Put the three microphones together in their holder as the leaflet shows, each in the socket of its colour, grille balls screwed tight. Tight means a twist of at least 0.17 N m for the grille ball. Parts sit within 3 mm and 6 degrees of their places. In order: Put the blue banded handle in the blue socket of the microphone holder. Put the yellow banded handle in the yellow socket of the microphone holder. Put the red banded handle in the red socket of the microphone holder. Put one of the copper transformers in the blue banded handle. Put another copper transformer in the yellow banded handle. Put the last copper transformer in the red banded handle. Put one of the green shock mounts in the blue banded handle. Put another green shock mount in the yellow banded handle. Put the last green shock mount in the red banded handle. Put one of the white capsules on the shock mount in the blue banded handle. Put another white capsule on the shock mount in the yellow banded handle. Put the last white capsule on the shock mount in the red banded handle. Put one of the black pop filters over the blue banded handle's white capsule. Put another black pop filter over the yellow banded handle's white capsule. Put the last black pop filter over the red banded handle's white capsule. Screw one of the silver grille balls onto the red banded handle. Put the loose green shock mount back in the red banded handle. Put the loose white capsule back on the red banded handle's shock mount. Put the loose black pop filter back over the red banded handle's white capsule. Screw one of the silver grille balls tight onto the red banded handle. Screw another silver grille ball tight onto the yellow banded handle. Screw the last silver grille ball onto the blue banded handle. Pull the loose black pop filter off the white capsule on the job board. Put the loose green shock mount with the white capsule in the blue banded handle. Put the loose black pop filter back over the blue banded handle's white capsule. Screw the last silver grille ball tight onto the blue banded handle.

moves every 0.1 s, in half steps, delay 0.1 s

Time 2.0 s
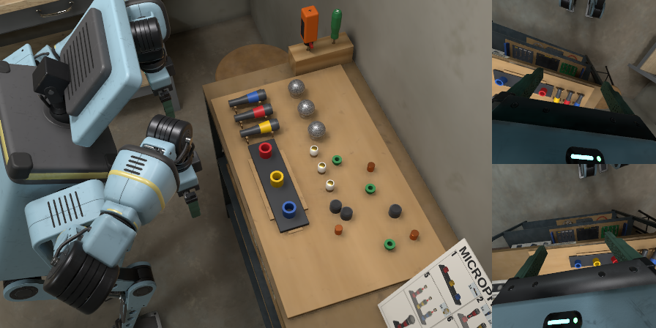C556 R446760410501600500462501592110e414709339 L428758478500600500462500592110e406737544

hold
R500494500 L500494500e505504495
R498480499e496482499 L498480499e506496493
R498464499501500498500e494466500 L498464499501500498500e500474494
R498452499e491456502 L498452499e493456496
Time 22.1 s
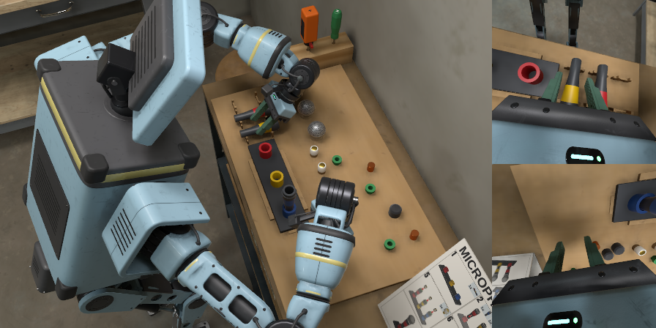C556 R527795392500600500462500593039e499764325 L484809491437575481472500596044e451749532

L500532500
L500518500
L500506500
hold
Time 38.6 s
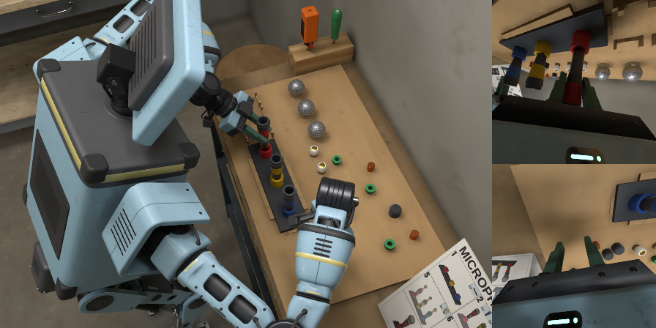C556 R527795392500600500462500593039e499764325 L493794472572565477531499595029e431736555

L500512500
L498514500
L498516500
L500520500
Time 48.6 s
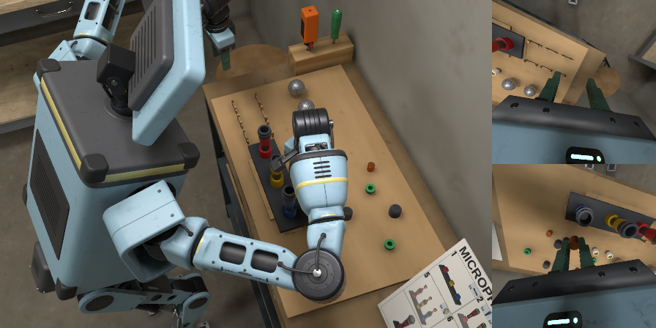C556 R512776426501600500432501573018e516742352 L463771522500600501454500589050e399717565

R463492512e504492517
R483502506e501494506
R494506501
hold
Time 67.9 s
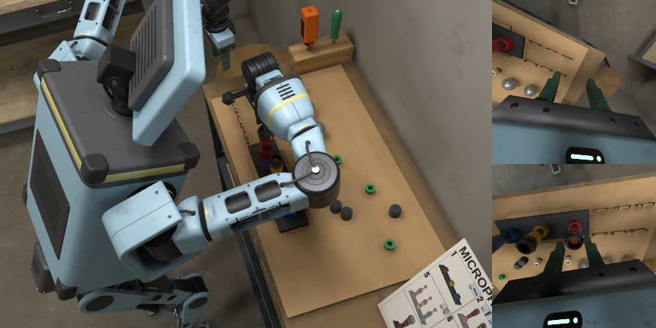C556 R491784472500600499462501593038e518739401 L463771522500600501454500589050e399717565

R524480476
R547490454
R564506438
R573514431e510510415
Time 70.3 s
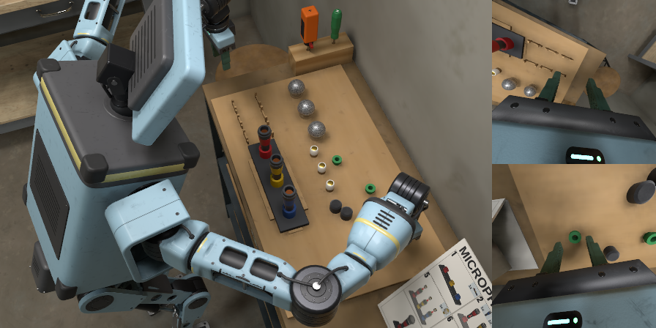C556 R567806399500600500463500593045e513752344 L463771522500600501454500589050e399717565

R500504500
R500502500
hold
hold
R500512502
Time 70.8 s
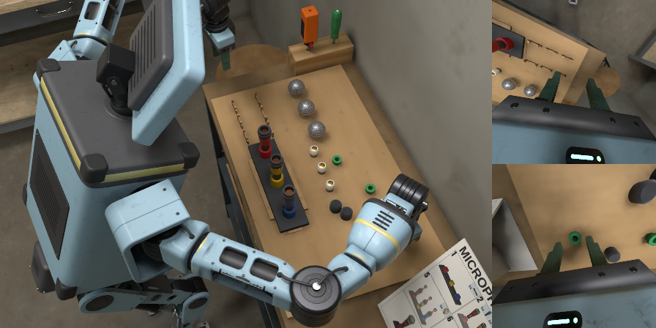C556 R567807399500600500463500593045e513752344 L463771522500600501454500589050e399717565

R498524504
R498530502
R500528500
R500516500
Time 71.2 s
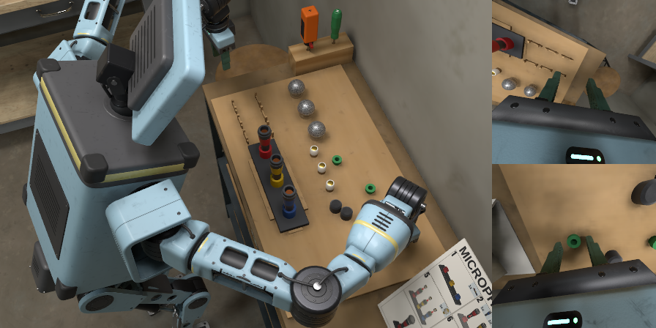C556 R567812399500600500463500593045e513754345 L463771522500600501454500589050e399717565

hold
hold
R500500500500500500460
R500500500500500500460
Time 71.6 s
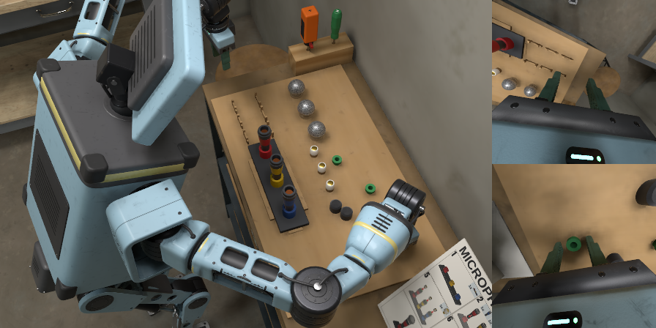C556 R567813399500600500463500593044e513754345 L463771522500600501454500589050e399717565

R500500500500500500460
R500500500500500500471
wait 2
R500498500
R500484500
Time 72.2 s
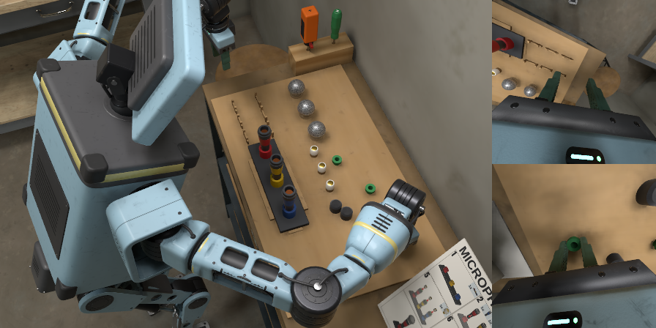C556 R567813399500600500463500593025e513754345 L463771522500600501454500589050e399717565

R500468500
R500452500
R502442500e502474500
R502448500
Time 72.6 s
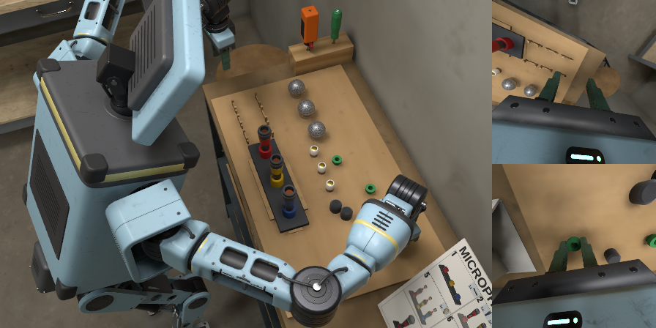C556 R567805399500600500463500593025e513751344 L463771522500600501454500589050e399717565

R500460500
R500478500
hold
hold
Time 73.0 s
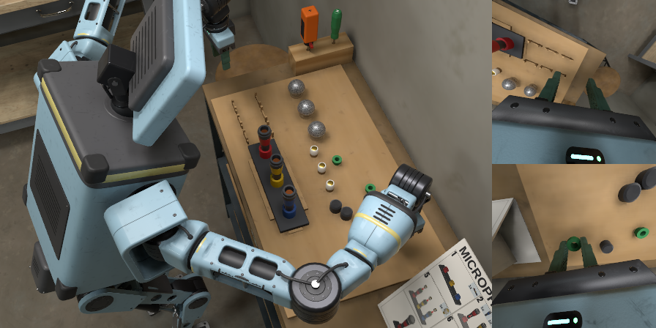C556 R567798399500600500463500593025e513749345 L463771522500600501454500589050e399717565

R481494508
R460484518
R439474528
R422470535
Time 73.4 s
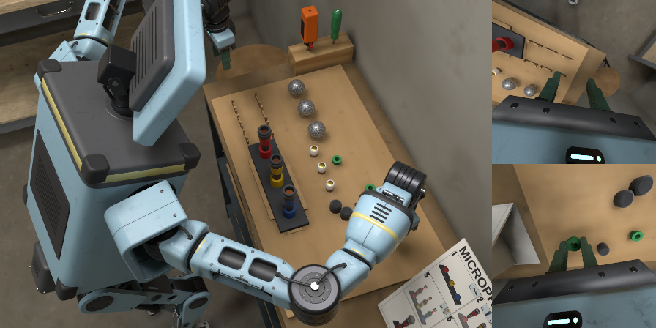C556 R561796402501600500463500593025e512748343 L463771522500600501454500589050e399717565

R416468536
R416468538e498484498
R414468538
R414466538
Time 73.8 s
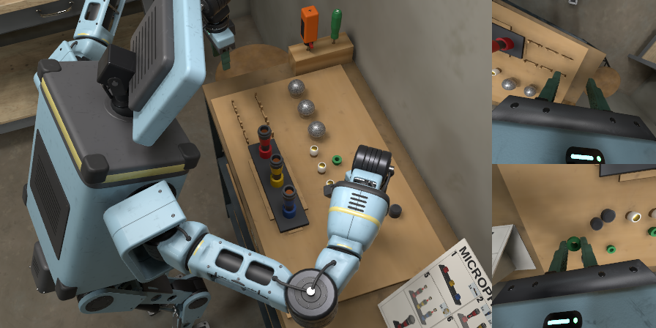C556 R543789410501600499462501593025e512745341 L463771522500600501454500589050e399717565

R414466538502500502500
R416468540
R416468540
R416468538e511474529
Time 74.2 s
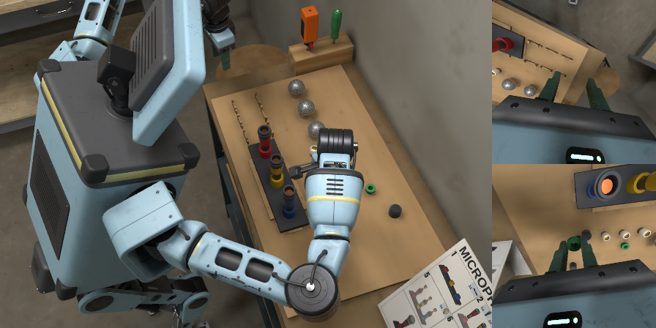C556 R524782419501600500462500593025e513742345 L463771522500600501454500589050e399717565

R426472533
R439480526
R462494516
R483502508
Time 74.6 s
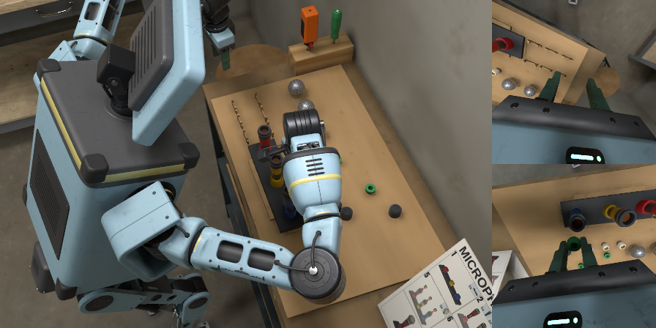C556 R509777425501600500462500593025e515738351 L463771522500600501454500589050e399717565

R496506504
R500504500
hold
hold
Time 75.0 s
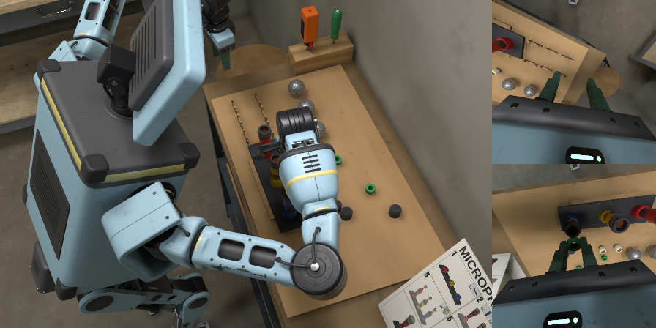C556 R508778426500600500462500593025e515739351 L463771522500600501454500589050e399717565

hold
R492506497
R484510494
R485514492
R488514495
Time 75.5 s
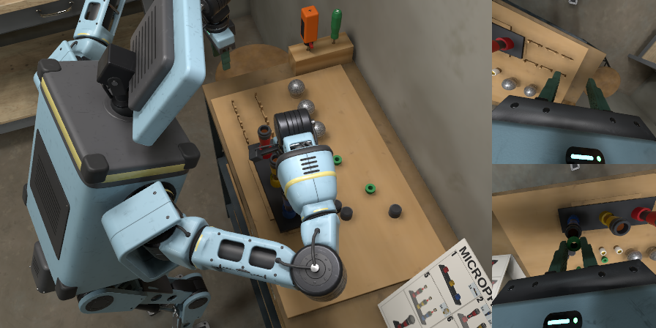C556 R506779425500600500462500593025e515740350 L463771522500600501454500589050e399717565

R494514497
R498512500
R500512500
R500514500
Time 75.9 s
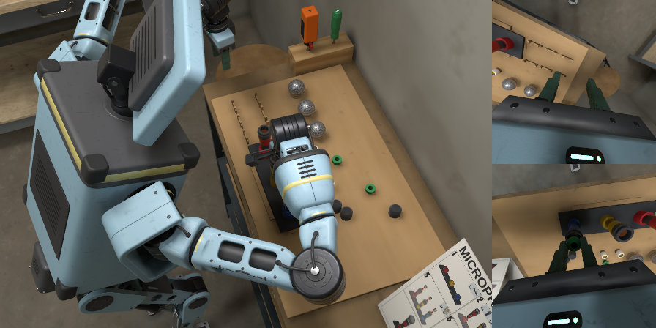C556 R505782425500600500462500593025e515741350 L463771522500600501454500589050e399717565

R500514500
R500512500
hold
R500502500
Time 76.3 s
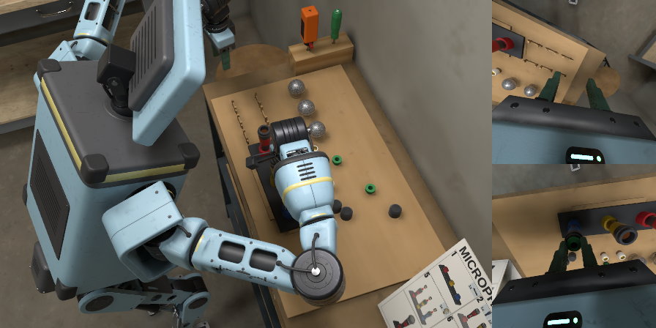C556 R505785424500600500462500593025e515742350 L463771522500600501454500589050e399717565

hold
hold
R500502500500500500520
hold
hold
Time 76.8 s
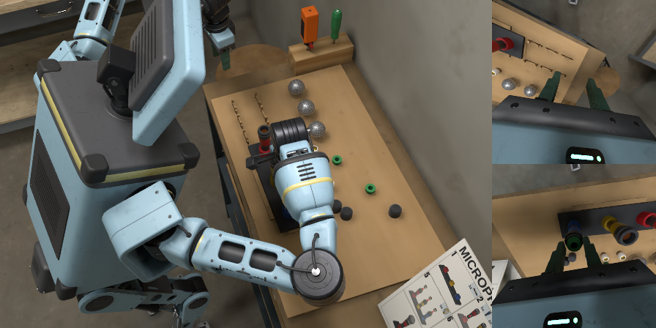C556 R505785424500600500462500593045e515742350 L463771522500600501454500589050e399717565

hold
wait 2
R510484501
R522472504
R547494515
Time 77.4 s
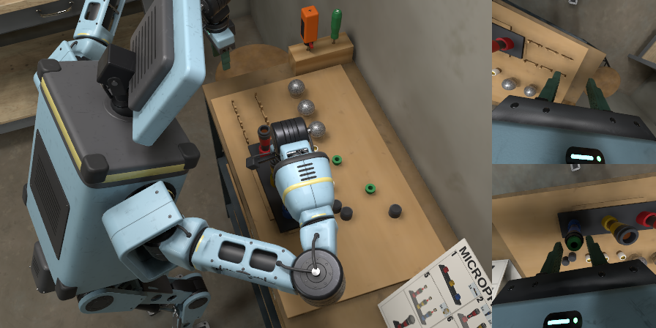C556 R507783425500600500463500593045e515741350 L463771522500600501454500589050e399717565

R570524523
R582538524
R586540525e509514527
R586540527e509512527
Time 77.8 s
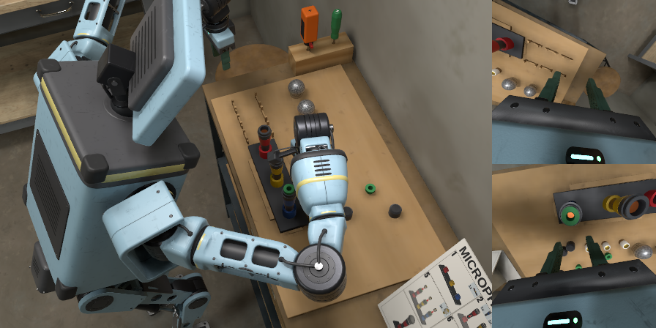C556 R522787429499600500463500593045e517744354 L463771522500600501454499589050e399717565

R584540526e511514535
R584540524e510514537
R586540527e510514541
R586540527
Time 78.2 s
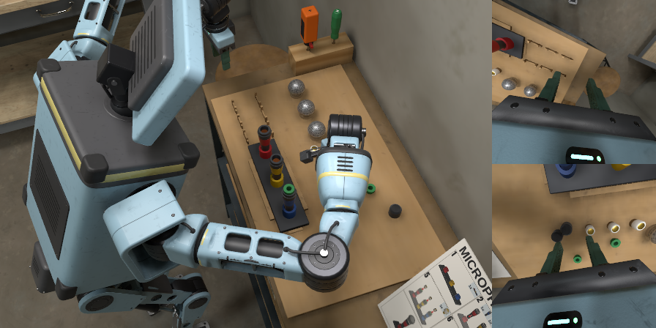C556 R540796435499600500463500593045e520748363 L463771522500600501454499589050e399717565

R582538526
R572538521
R557532518
R533524511
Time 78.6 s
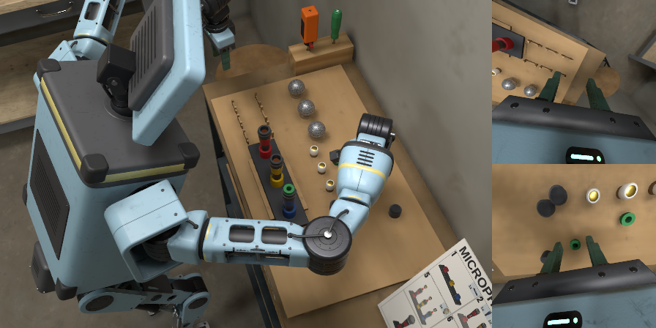C556 R557804439499600500463499593045e521751373 L463771522500600501454499589050e399717565

R516514506
R506508503
hold
hold
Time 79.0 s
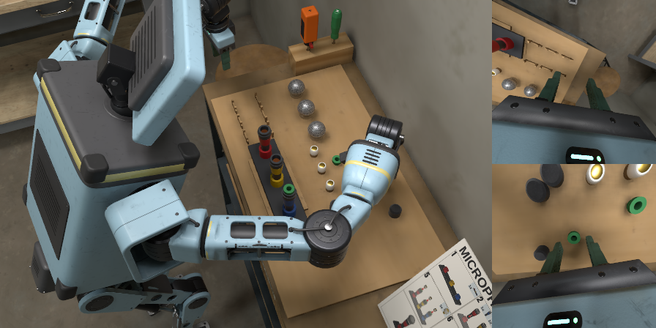C556 R560807440500600500463500593045e521752375 L463771522500600501454500589050e399717565

hold
hold
R498514498
R498526498
R498530500
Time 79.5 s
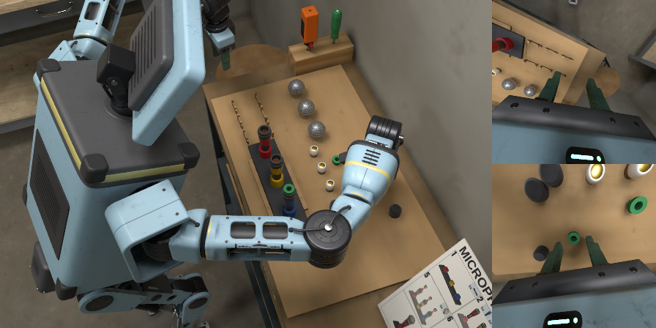C556 R560809440500600500463500593045e521754374 L463771522500600501454500589050e399717565

R500526500
R500516500
hold
hold
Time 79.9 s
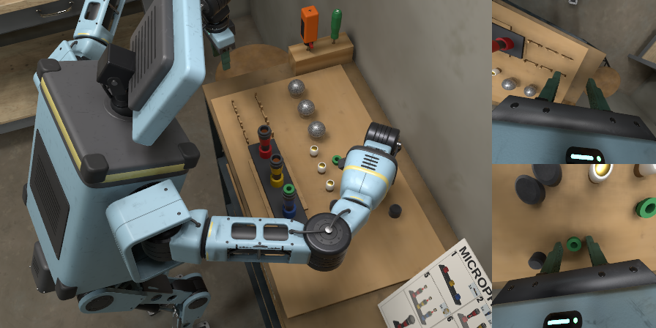C556 R560813440500600500463500593045e521756374 L463771522500600501454500589050e399717565

R500500500500500500460
R500500500500500500460
R500500500500500500460
R500500500500500500471
hold
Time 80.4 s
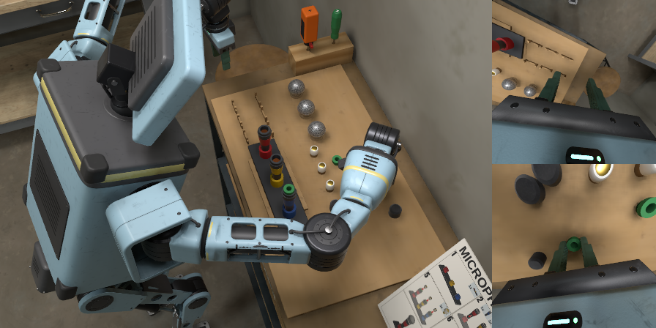C556 R560813440500600500463500593025e521756374 L463771522500600501454500589050e399717565

hold
R500492500
R500478500e502482500
R500460500
R500444500
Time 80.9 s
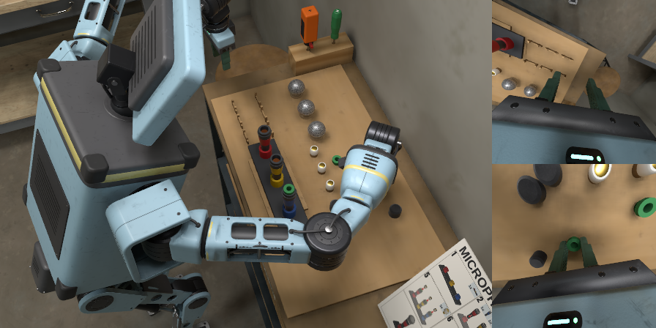C556 R560810440500600500463500593025e521753374 L463771522500600501454500589050e399717565

R500442500
R500454500
R500472500498500500500
hold
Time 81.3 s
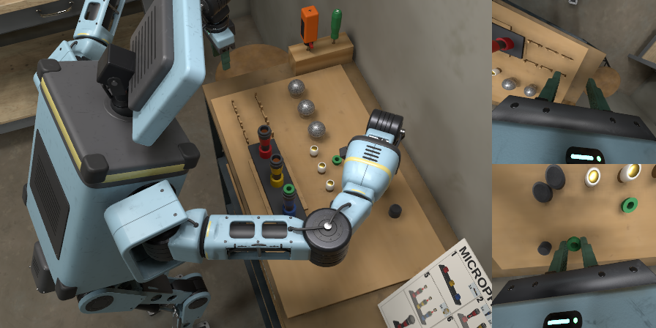C556 R560799440500600500463500593025e521748374 L463771522500600501454500589050e399717565

hold
R500500500
hold
R488494503
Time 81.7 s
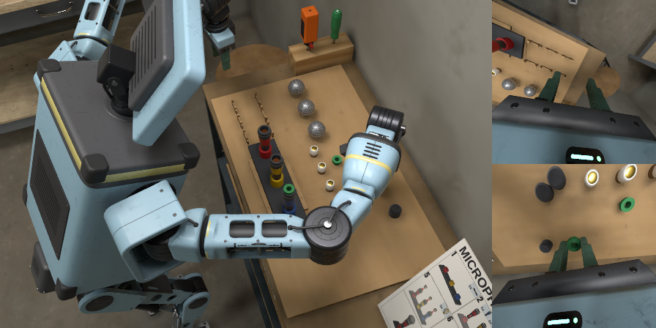C556 R560798440500600500463500593025e521748374 L463771522500600501454500589050e399717565

R465486505
R441476508
R418468512e496482478
R404464515e497478486
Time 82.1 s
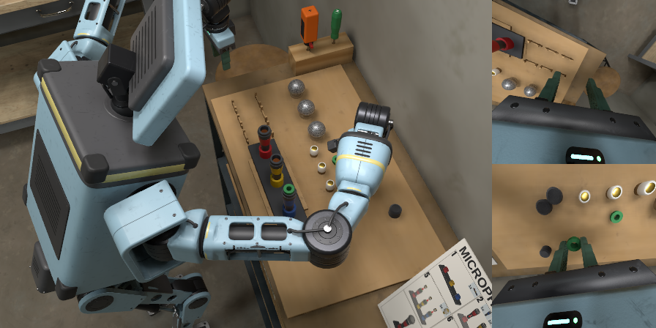C556 R548794442501600500463500593025e521746371 L463771522500600500454500589050e399717565

R400462516500500502500e499484494
R400464514e498482496
R400462514
R400460514
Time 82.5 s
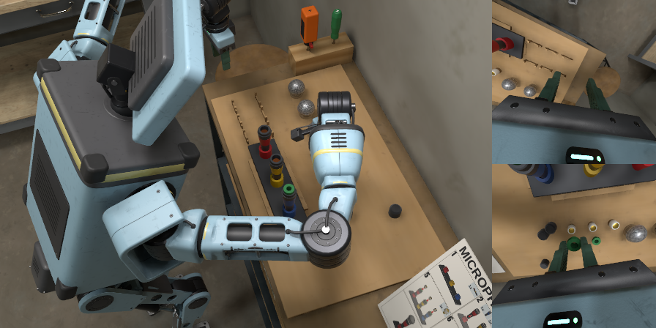C556 R526785446501600500462500593025e520742370 L463771522500600501454500589050e399717565

R400462516
R406466515
R418472514
R441482510
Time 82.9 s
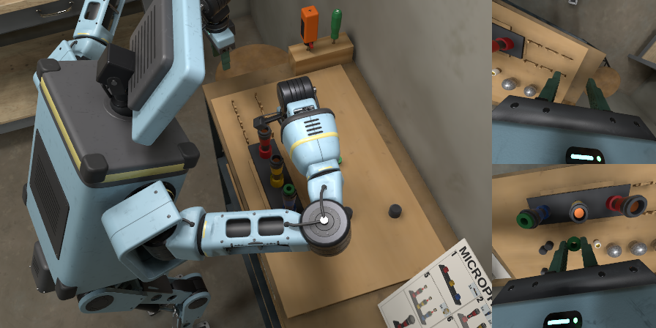C556 R506778449501600500462501593025e520738375 L463771522500600501454500589050e399717565

R469496505
R488504503
R496506500
hold
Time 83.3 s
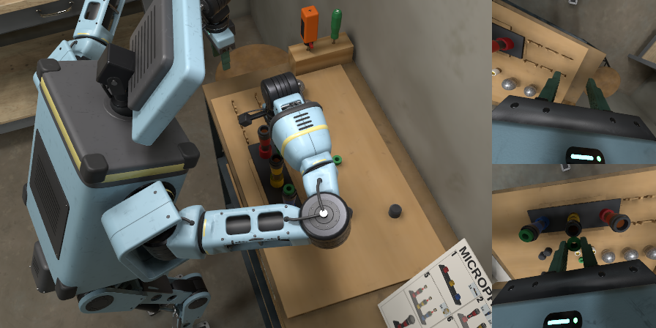C556 R502778450500600500462500593025e521737377 L463771522500600501454500589050e399717565

hold
hold
R492504497
R482508494
R482512494
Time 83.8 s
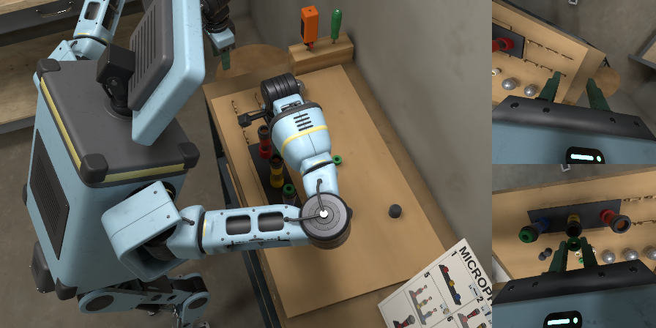C556 R500779449500600500462500593025e521738377 L463771522500600501454500589050e399717565

R486514497e501498494
R492514497e500500496
R498510500
R500512500
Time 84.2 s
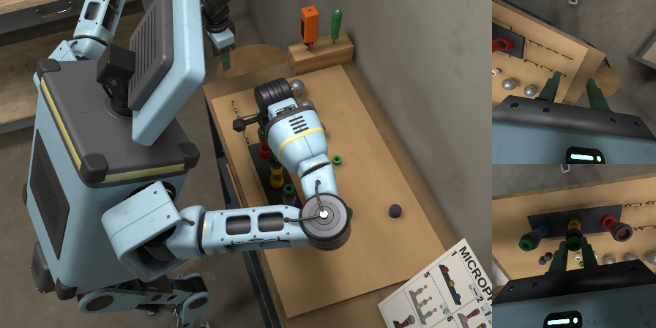C556 R498781448500600500462500593025e521738376 L463771522500600501454500589050e399717565

R500512500
R500514500
R500512500
R500508500
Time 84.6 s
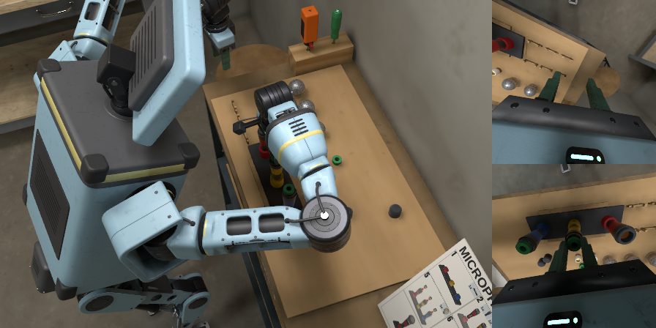C556 R498784448500600499462500593025e521740376 L463771522500600501454500589050e399717565

hold
hold
R500502500500500500520
hold
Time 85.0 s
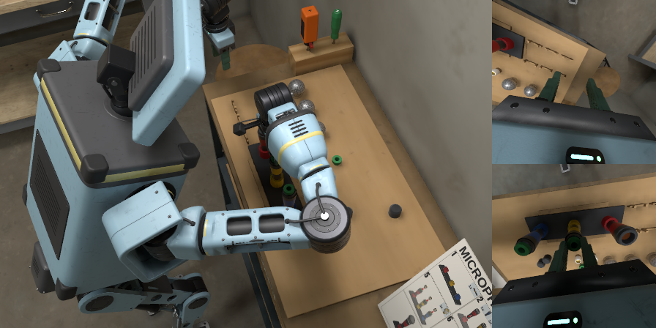C556 R498785448500600500462500593032e521740376 L463771522500600501454500589050e399717565

hold
hold
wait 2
R508484503
R520476506
